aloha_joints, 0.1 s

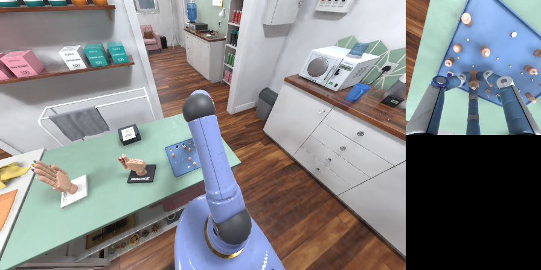R joints -1 41 -27 91 22 53 -124, 546 -152 79, 0 0 -100, -1 100 0, 13, tips 0 -14 146, 12 7 146, -13 7 146. Torso joints 526. Base. Camera 13 117 731, 62 -30 -72, -43 -90 0
[-0.020, 0.716, -0.465, 1.596, 0.380, 0.918, -2.162, 0.09, 0.000, -0.014, 0.146, 0.012, 0.007, 0.146, -0.013, 0.007, 0.146, 0.526, 0.000, 0.000, 0.000]

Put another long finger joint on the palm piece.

[-0.026, 0.712, -0.465, 1.601, 0.379, 0.917, -2.157, 0.00, 0.000, -0.006, 0.142, 0.001, 0.001, 0.140, -0.002, 0.001, 0.140, 0.526, 0.000, 0.000, 0.000]
